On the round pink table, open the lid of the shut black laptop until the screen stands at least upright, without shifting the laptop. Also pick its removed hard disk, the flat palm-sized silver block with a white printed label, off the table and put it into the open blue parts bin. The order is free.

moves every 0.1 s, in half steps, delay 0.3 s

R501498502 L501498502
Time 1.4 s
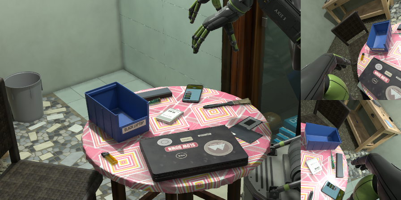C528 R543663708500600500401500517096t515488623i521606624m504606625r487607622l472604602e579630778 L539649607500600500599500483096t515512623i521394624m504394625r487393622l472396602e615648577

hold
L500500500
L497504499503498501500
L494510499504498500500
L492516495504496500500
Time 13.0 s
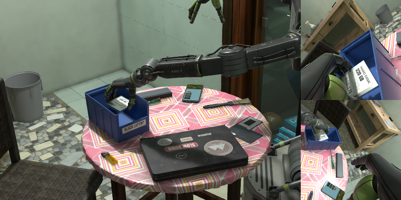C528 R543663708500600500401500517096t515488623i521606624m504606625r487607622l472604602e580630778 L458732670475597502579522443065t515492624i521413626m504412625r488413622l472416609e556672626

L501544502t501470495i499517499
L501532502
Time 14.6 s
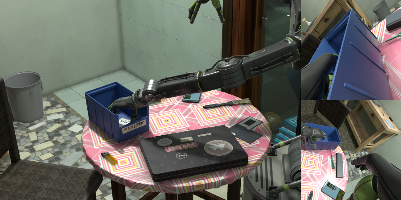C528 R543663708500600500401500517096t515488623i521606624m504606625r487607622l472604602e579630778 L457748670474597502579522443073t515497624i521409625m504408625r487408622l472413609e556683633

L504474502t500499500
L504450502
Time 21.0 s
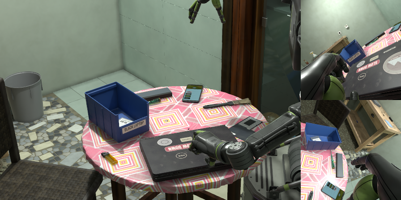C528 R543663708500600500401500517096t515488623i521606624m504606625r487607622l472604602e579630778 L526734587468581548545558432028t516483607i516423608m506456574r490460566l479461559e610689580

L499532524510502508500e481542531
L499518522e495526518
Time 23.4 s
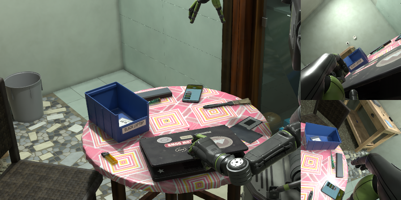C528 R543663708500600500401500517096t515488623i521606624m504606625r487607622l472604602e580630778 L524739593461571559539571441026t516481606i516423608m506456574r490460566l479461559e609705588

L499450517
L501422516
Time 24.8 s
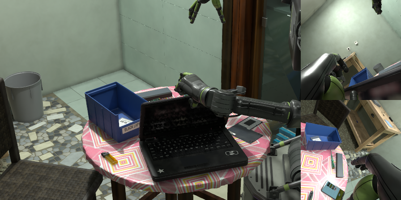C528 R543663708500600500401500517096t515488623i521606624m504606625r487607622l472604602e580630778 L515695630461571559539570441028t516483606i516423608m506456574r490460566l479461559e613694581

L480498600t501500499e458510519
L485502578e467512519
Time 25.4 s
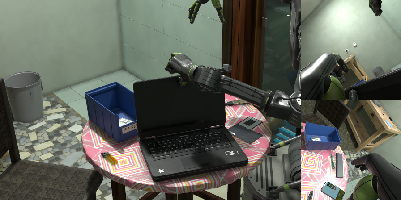C528 R543663708500600500401500517096t515488623i521606624m504606625r487607622l472604602e579630778 L509693658461571559539570441027t516481606i516423608m506456575r490460566l479461559e601693585

Lt501502500
L502496499
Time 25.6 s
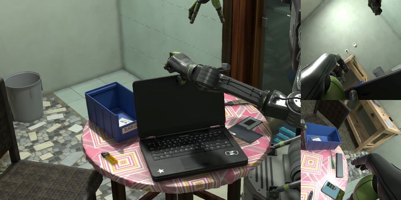C528 R543663708500600500401500517096t515488623i521606624m504606625r487607622l472604602e580630778 L509693659461571559539571441028t516482606i516423608m506456575r490460566l479461559e601694585

L505488485
L510476468
L515464455t499500500
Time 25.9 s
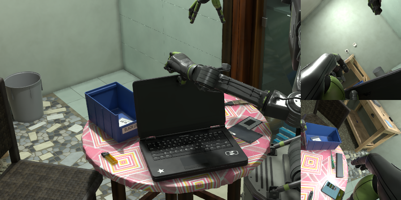C528 R543663708500600500401500517096t515488623i521606624m504606625r487607622l472604602e580630778 L509693659461571559539571441028t517483607i516423608m506456575r490460566l479461559e601694585

L514454451
L513442449500500500500
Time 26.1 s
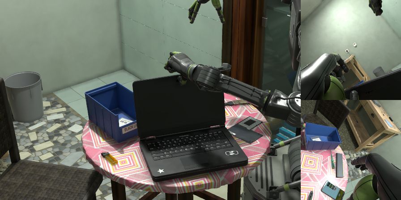C528 R543663708500600500401500517096t515488623i521606624m504606625r487607622l472604602e580630778 L509691655461571559539571441029t517483607i516423608m506456575r490460566l479461559e603692584

L513436449
L513440457e514462484
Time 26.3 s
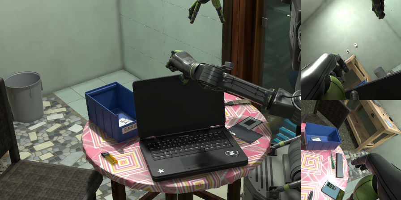C528 R543663707500600500401500517096t515488623i521606624m504606625r487607622l472604602e579630778 L511686650461571559539571441029t516483607i516423608m506456575r490460566l479461559e605690582

L512450466
L509468480
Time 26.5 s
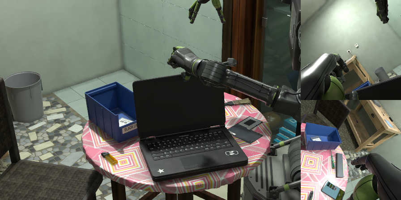C528 R543663708500600500401500517096t515488623i521606624m504606625r487607622l472604602e580630778 L512680644461571559539571441029t516483607i516423608m506456575r490460566l479461559e606686580

hold
hold
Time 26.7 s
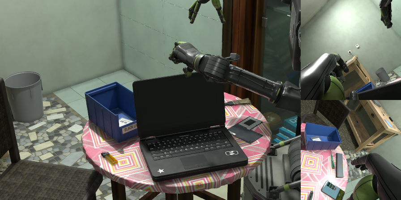C528 R543663708500600500401500517096t515488623i521606624m504606625r487607622l472604602e580630778 L513674640461571559539571441029t516483607i516423608m506456575r490460566l479461559e607682579

hold
hold
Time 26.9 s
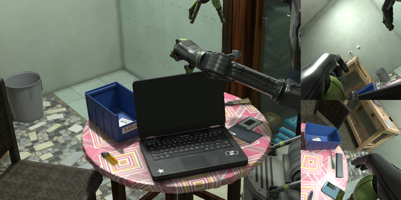C528 R543663708500600500401500517096t515488623i521606624m504606625r487607622l472604602e580630778 L514673639461571559539571441029t516483607i516423608m506456575r490460566l479461559e608681579

hold
hold
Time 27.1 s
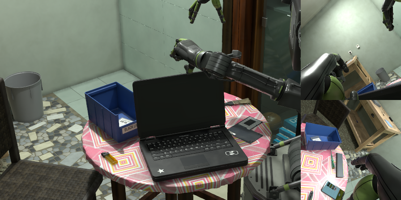C528 R543663708500600500401500517096t515488623i521606624m504606625r487607622l472604602e580630778 L514673639461571559539571441029t516483607i516423608m506456575r490460566l479461559e608681579

hold
hold
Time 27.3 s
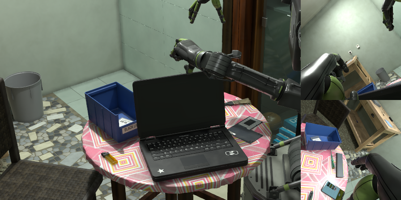C528 R543663708500600500401500517096t515488623i521606624m504606625r487607622l472604602e580630778 L514673639461571559539571441029t516483607i516423608m506456575r490460566l479461559e608681579

hold
hold
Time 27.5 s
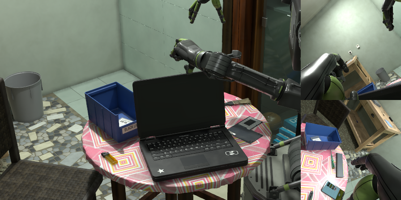C528 R543663708500600500401500517096t515488623i521606624m504606625r487607622l472604602e580630778 L514673639461571559539571441029t516483607i516423608m506456575r490460566l479461559e608681579

hold
hold
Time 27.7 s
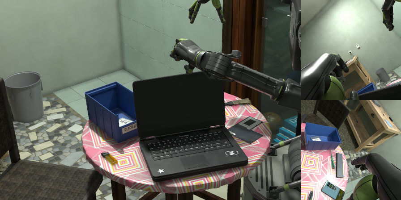C528 R543663708500600500401500517096t515488623i521606624m504606625r487607622l472604602e580630778 L514673639461571559539571441029t516483607i516423608m506456575r490460566l479461559e608681579

done
